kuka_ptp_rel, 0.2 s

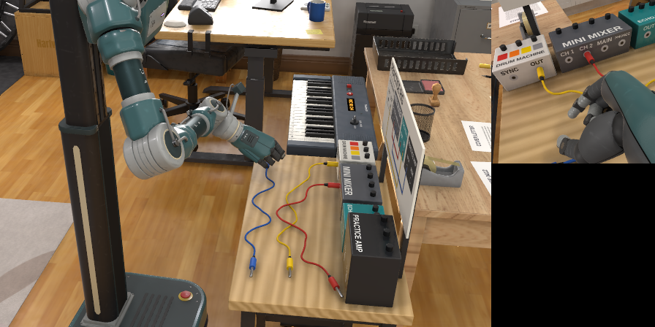R joints 27 32 -88 113 -26 -70 144, 400 63 72, 33 62 -71, 87 -50 -3, 13, tips 15 27 124, 15 67 125, 6 44 74, -10 41 66, -21 39 60. Torso joints 787. Base. Camera 553 -1352 832, -14 86 -49, 98 17 2

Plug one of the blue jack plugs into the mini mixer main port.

PTP_REL {A1 2.23, A2 3.16, A3 -3.84, A4 0.40, A5 -1.51, A6 6.77, A7 -1.28}
GRIP(13.4)
